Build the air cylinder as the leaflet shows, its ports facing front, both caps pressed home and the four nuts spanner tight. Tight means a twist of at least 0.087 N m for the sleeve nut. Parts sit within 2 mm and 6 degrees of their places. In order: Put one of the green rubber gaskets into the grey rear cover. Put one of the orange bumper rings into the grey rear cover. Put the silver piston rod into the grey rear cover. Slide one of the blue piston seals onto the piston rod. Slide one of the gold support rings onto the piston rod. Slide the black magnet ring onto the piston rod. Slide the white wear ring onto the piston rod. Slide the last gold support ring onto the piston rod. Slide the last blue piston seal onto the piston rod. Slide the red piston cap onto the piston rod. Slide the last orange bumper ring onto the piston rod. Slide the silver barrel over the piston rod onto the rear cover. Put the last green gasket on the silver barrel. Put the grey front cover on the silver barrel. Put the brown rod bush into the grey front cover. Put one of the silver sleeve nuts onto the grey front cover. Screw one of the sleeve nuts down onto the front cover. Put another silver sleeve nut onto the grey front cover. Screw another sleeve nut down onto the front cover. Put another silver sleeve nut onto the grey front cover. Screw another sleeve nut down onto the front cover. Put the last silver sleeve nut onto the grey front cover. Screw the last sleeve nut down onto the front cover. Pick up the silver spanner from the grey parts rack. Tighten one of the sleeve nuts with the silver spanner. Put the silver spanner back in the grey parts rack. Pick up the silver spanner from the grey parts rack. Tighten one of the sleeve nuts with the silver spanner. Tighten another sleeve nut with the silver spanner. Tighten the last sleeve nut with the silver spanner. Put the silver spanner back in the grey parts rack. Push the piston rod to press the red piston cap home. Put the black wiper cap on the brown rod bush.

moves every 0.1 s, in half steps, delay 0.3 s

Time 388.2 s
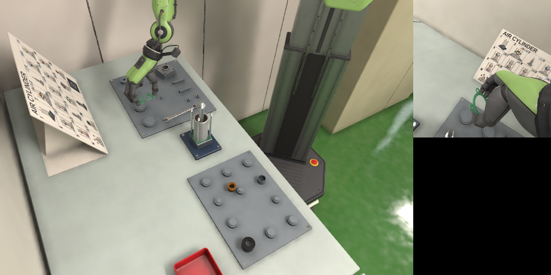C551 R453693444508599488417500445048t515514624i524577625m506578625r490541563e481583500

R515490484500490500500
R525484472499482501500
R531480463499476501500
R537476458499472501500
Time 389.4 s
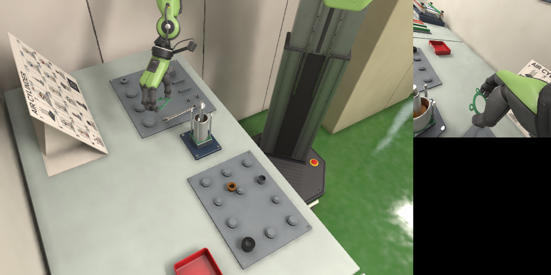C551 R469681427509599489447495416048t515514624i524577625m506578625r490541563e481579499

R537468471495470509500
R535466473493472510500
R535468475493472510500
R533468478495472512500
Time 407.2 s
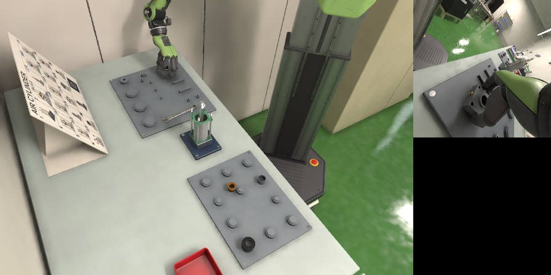C551 R463717509476594476570500428052t515514624i524581625m506581625r490541559e495611541

R503454500e500454500
R503464500i499486498r500501499e500466500
hold
hold
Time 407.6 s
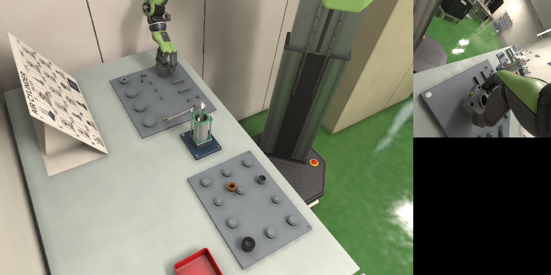C551 R462709509476594476570500428052t515514624i524581625m506581625r490542557e495603540

hold
Rt502528494m500485496
hold
R500498497
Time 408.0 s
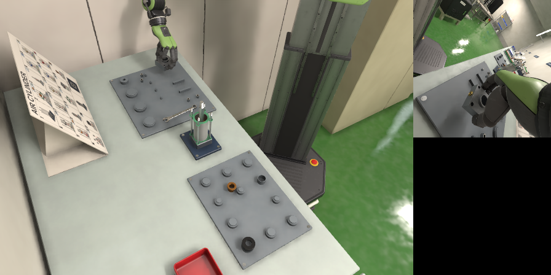C551 R463706509476594476570500428052t515514624i524581625m506581625r490543556e495601541

R499494489
R499492475500500497500t502527495i499487499m499485497
R498488458500498494500
R497484444500498494500m499486497
R495480434500500494500
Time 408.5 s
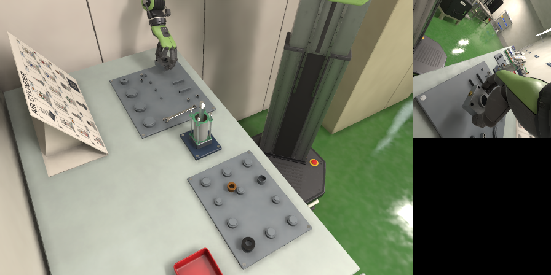C551 R462706508476594476570500428052t515514624i524581625m507581625r490543556e494600540

R499480429498500493500
R500480428497500495500i498487498
R503478428497500495500
R503478428498502496500
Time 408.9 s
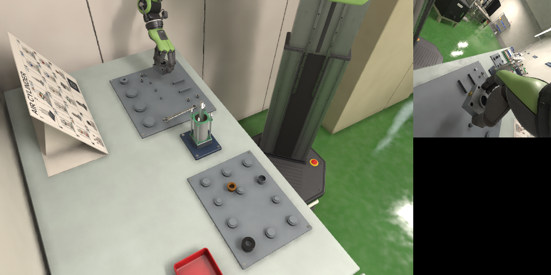C551 R462703496480595476570497429052t515514624i524581626m507581625r490543556e490598534

R506478427498502496500
R507478429498502496500t501528494m500485497
R509476430497502497500
R512474430497502497500
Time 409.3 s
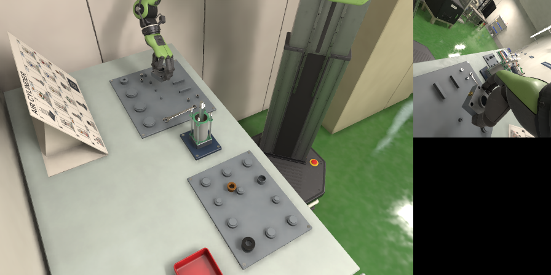C551 R462698481483595475569493428052t515513624i523581626m506581625r490543556e487595528

R513472428497502497500
R515472430500504497500
R515470433500504497500
R516468434499504499500
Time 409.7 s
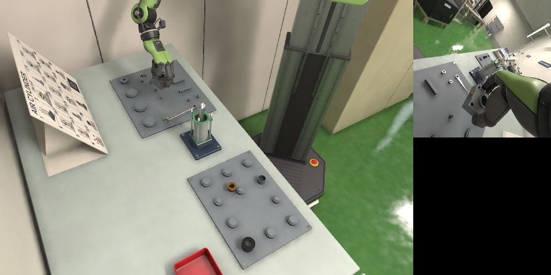C551 R464693466485595473568490427052t515513624i523581626m507581626r490543556e485592522

R519466434
R521466435499502499500
R524466438499504499500
R524466438499506499500
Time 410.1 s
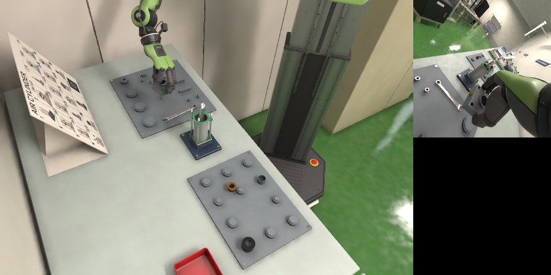C551 R467688453486595474566489426052t515513624i523581626m507581626r490543556e483589518

R525464439
R529462440499504501500
R532460443499506501500
R534458444499506501500
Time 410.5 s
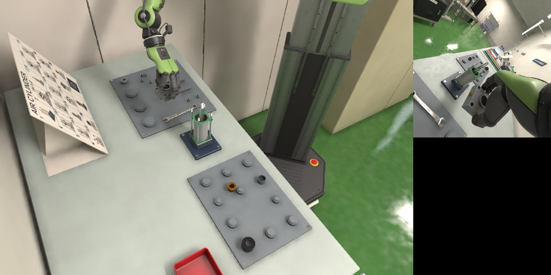C551 R472680438485595474564489424052t515513624i523581626m507581626r490543556e482583511

R537458447499506501500
R544460448500508503500
R550462453500508503500
R557466460502510504500
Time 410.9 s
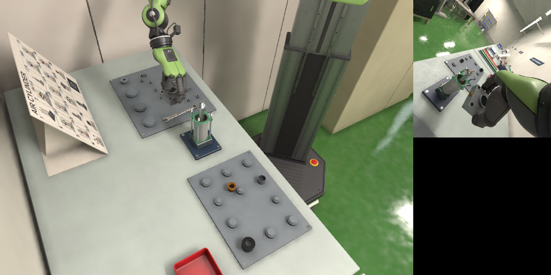C551 R479672426483595474561489421052t515513624i523581626m507581626r490543556e481576505

R562472473503510505500
R561492495505510507500
R552512514507510507500
R535520524507508507500
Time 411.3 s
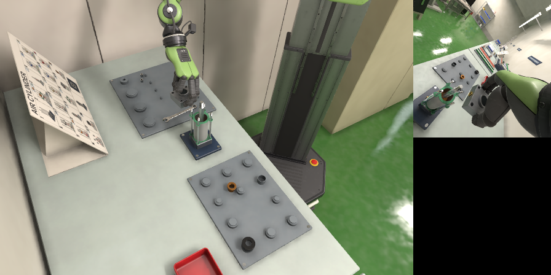C551 R489665417479595476555492417052t515513624i523581626m507581626r490543556e482568498

R521518522507506504500
R511510512
hold
hold
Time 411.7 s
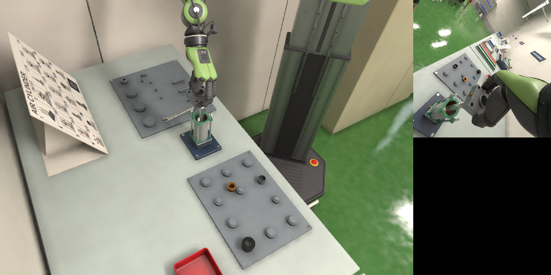C551 R498667420473595483550499414052t515513624i523581626m507581626r490543556e482567494

hold
hold
hold
hold
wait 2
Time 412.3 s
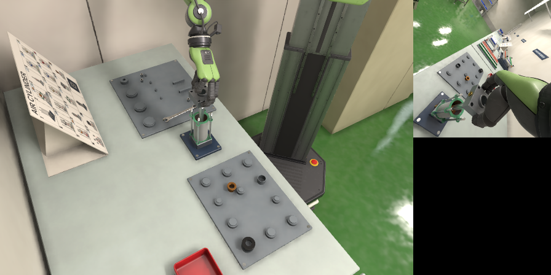C551 R499668421473595484549500413052t515513624i523581626m507581626r490543556e482567494

R501504499e500506500
R500518500e500520500
R500534500e500534500
R501546499e501542499
R501548499e500544497
R503540497e501542499
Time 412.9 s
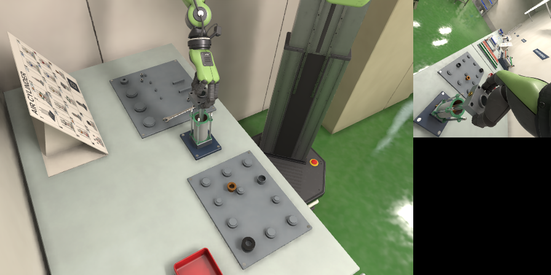C551 R499671421472595484549500413052t515513624i523581626m507581626r490543556e482570494

R503524497e500526500
hold
Rt501527494i500488498m499486496
hold
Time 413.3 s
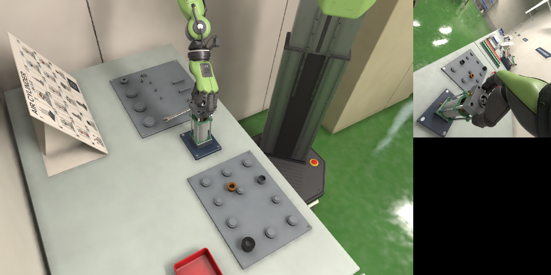C551 R499680421473595484549500413052t515513624i523581626m507581626r490543556e482579494

hold
R500500503497500500500
R502500504496500502500
R502500504
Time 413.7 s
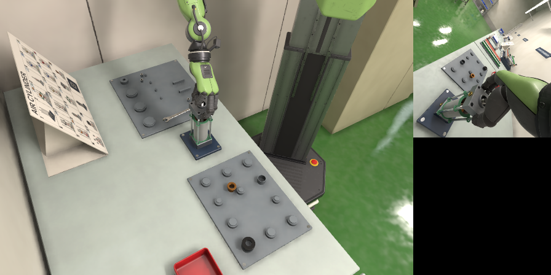C551 R499680421473595484550500413052t515513624i524581625m506581625r490543556e482579494

hold
hold
hold
R500498497501500496500
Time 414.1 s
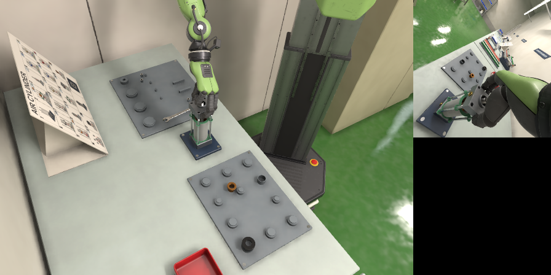C551 R499680422472594482549498413052t515513624i524581625m506581625r490543556e482581496

R500498497503500494500
R499498499503500497500
hold
hold
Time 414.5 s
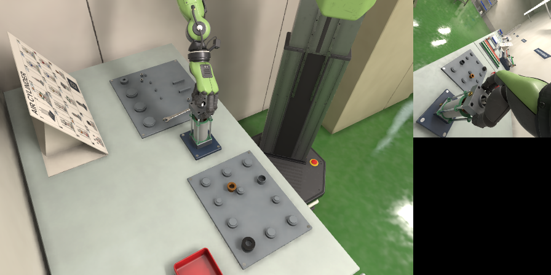C551 R499680421474595483549498413052t515513624i524581625m506581625r490543556e482580496

R503500500
hold
hold
hold
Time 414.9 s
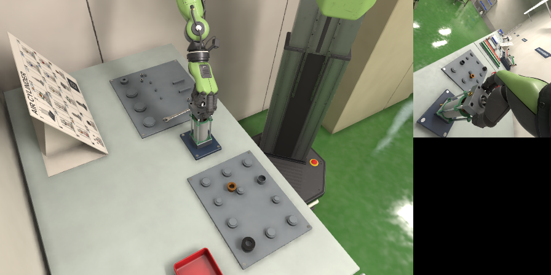C551 R499680421474595484549498413052t515513624i524581625m506581625r490543556e482579495

R501500501
hold
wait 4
R501504499
R501508499
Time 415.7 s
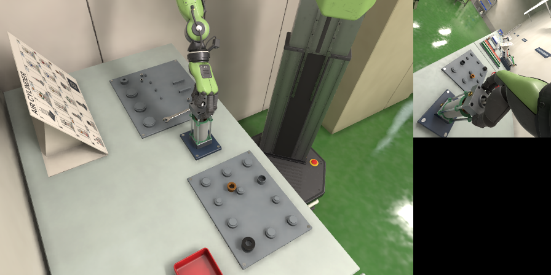C551 R499680421474595484549498413052t515513624i524581625m506581625r490543556e482580495

R501508499
hold
hold
hold
R501502501
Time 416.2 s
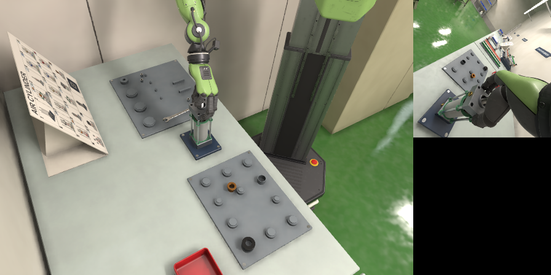C551 R499682421474595484549498413052t515513624i524581625m506581625r490543556e482581495

R500516500e500514497
R500530500e500528497
R501534499e500532497
R501522499e500522497
hold
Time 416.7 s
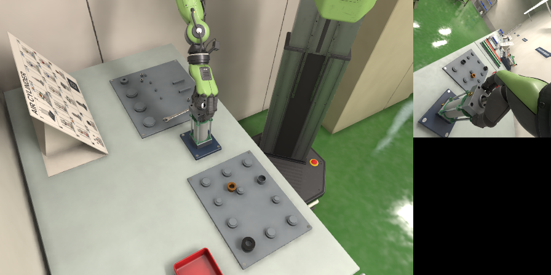C551 R499684422474595484549499413052t515513624i524581625m506581625r490543556e482584495

Rt502526495i499487499m500486498
Rt502523496i499489499m500488498
Rt502521497i499490499m500489498
Rt502520497i499492499m500490498
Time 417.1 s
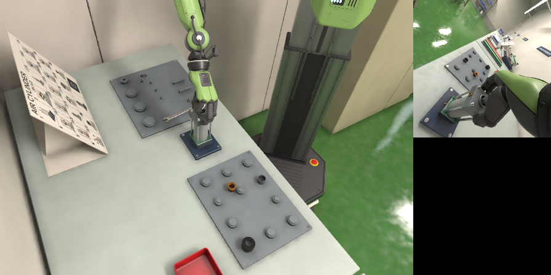C551 R499687421474595484549498413047t514516624i524578625m506578624r490543556e482587495

R496506502t502518498i499494499m500492499
Rt501507500i500501500m499500500r500499504
Rt501494500i500509500m500509500r500497507
Rt501489500i500512500m500512500r500499506
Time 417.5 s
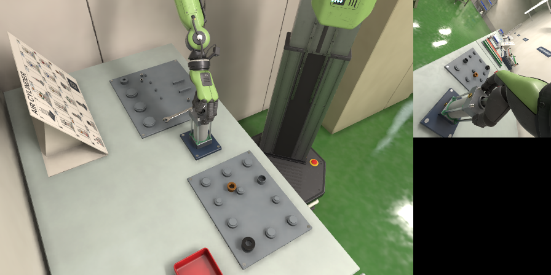C551 R499687421474595484550498413048t514514624i524577625m507577625r490543556e482587495

Rt500489500r500499506
hold
Rt500498500
Rr500500501
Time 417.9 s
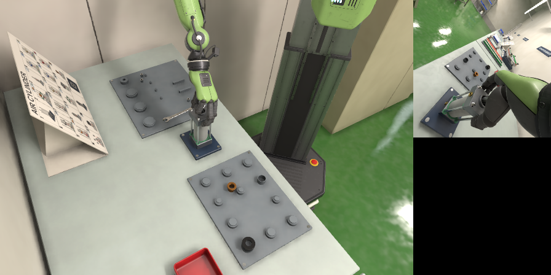C551 R499688421474595484549499413069t515505625i524589625m506589625r490541563e482587495

hold
hold
Rt500506500i500492500m500492500
Rt500510500i500487500m500488500
Rt500510500i500488500m500488500
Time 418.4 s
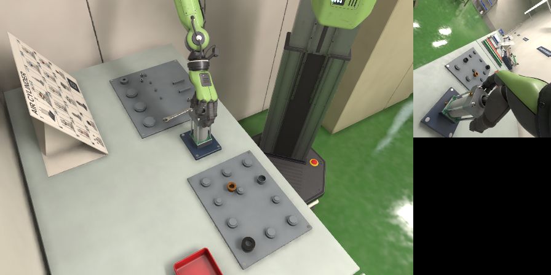C551 R499688421474595484549499413072t515503625i524590625m506591625r490540566e482587495

Rt500509500i500495500m500495500
Rt500503500i500496500m500495500
hold
Rt500503500
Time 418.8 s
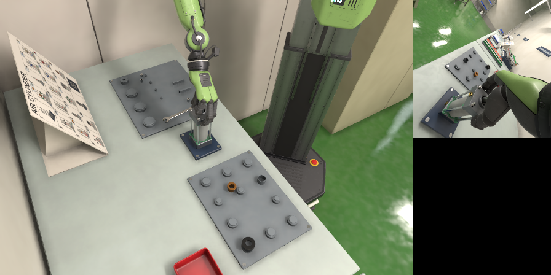C551 R499688421474595484550498413054t515511625i524580625m506580626r490540566e482587495

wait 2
R497504500t500505500
R497508500
R499512501
Rt500506499m500496499
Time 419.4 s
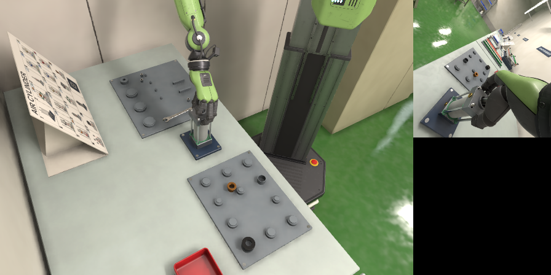C551 R499688421474595484549498413053t515511625i524579625m506579626r490540566e482587495

Rt501518498i499491499m500490498r500500498
R497502500t502530494i499485498m500484496r500500497
Rt503533492i499483497m499483495r500500497
Rt502531493m499485496r500500497
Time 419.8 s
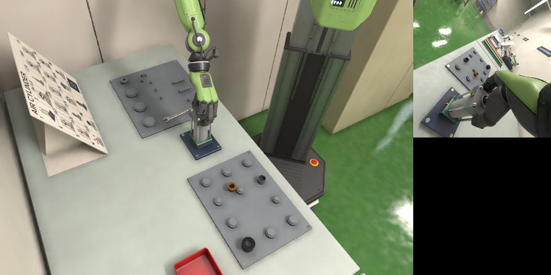C551 R499689421474595484549498413051t515512624i524579625m506579625r490540566e482588495

Rt502529493m499485496r500500497
R497502500t502526495i499488498m500488497r500500497
R496498502t501522497i499489499m500489498r500500497e500494500
R494494500t501518498i499491499m500491499r500501497e500490500
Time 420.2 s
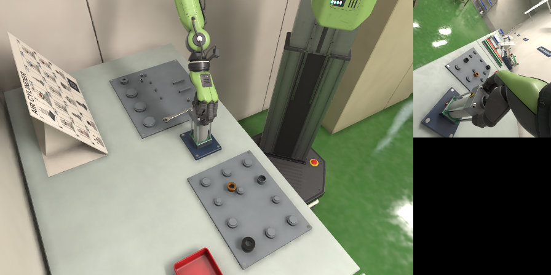C551 R500688421474595483549498413047t515514624i524576625m506576625r490540562e482588495

Rt501515498i499492499m500492499
Rt500513499i500493499m500493499r500501498
Rt500511499i500494499r500501499
Rt500514499i500493499m500492498r500501499
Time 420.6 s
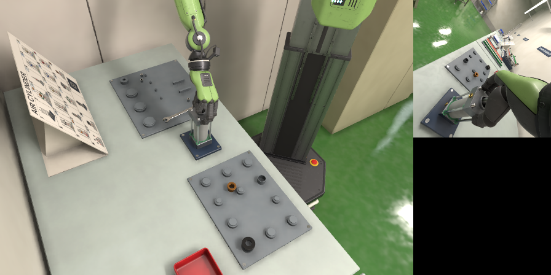C551 R499687421474595484550499413048t515513624i524576626m506576625r490541558e482587495

Rt501516498i499492499m500491498r500501499
Ri499493499m500492498r500501500
Rt500508500i500498500m500498500r500499503
Rt500499500i500503500m500503500r500498505
Rt500495500i500507500m500507500r500499505
Rt500492500i500509500m500509500r500499505
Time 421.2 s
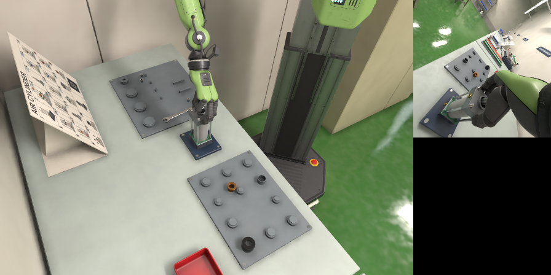C551 R499687421474595484549498413049t515513624i524576625m506576625r490543556e482587495

Rt500496500r500499504
Rr500499503
Rr500500502
hold
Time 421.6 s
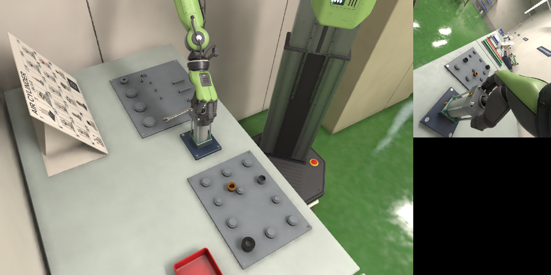C551 R499688421474595484549499413066t515506625i524586625m506586625r490540564e482587495

Rr500500501
hold
hold
R501498501
R501486501e500486500
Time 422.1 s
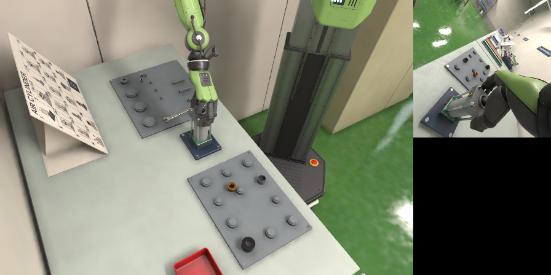C551 R499688421474595484549499413067t515506624i524587625m506587625r490540566e482587495

R500472500e500472497
R500466500e500464497
R500472500e500472500
hold
hold
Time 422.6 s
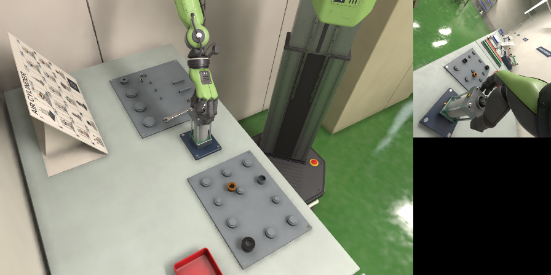C551 R499684421474595484549499413067t515506624i524587625m506587625r490540566e482582495

hold
hold
hold
R503498500501500496500t500501500i500499500m500499500
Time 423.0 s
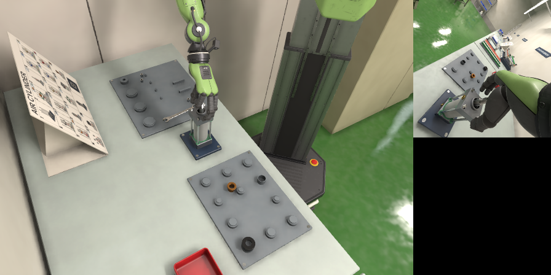C551 R499681421474595484549499413067t515506624i524587625m506587625r490540566e482581495

R501500499505500491500t500507500i500497500m500497499r500500499
R500500497506498487500t500503500m500497500r500500501
R500500497509498484500t500507500i500496500m500496500r500500499
R501500499512500481500t501516498i499491499m500491499r500500498
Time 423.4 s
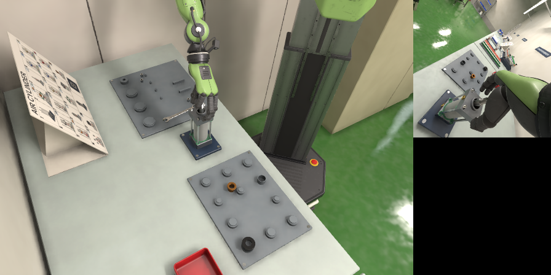C551 R499681421477596485549498413064t515508624i524586625m506586625r490540566e482580494

R500498500513500479500t500504500i500495500m500495500r499500500
R500494500512500481500t500503500i500495500m500495500r500500501
R500494500512500484500t500500501i500499500m500499500
R500494500509500487500t501512498i499494499m500495499r500500499
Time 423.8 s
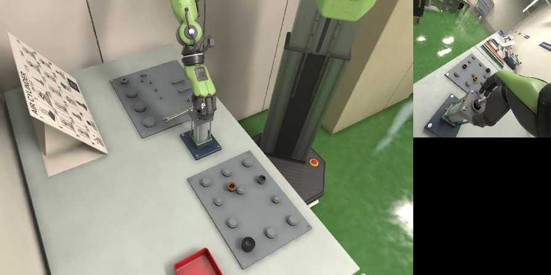C551 R500681421490599493550499413043t516520624i523578625m506578625r490540565e483577490

R500496500508500491500t500504500i500495500m500496500r500500501
R500498500t499502501m500496501r500500501
R501500501501500499500t499499501i501497501m500497501r500500501
Rt500504499i500498500m500498500
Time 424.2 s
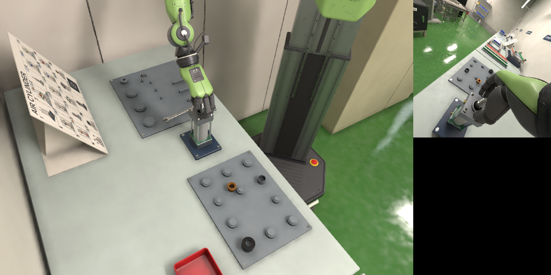C551 R500680422500600500550500413034t516525623i523573625m506574624r490540565e484575486

Rt501517496i499492499m500492498r500500497
Rt500499500i500499500m500498500r500500499
Rr500500501
R501504499
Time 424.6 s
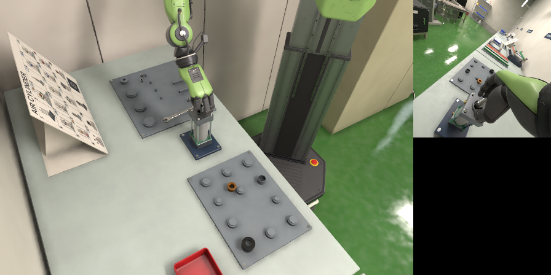C551 R500680422500600500550500413025t515529623i523569625m506570625r490540566e484575486

R501514499r500500501e500516500
R500526500e500526500
R500528500e500528500
R499518499e500518500
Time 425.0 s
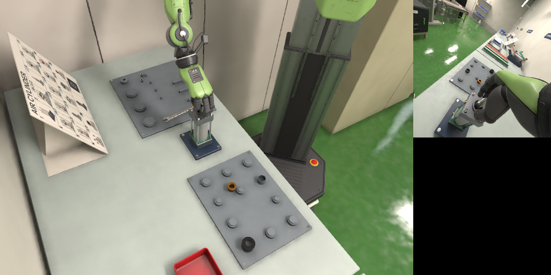C551 R500681422500600500550500413030t515524624i524570625m506569625r490540566e484576486

hold
hold
hold
Rt500502500
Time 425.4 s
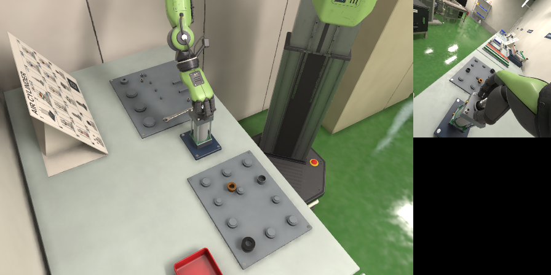C551 R501683421500600500550500413033t515521624i524570625m506569625r490540566e484579485

Rt500507499i500498499m500499500r500500499
R498508509t501512498i499496499m500497500r500500497e495506512
R498496509t502516497i499493499m500495499e495492512
R496476507t502516497i499492499m500494499r500500497e495476512
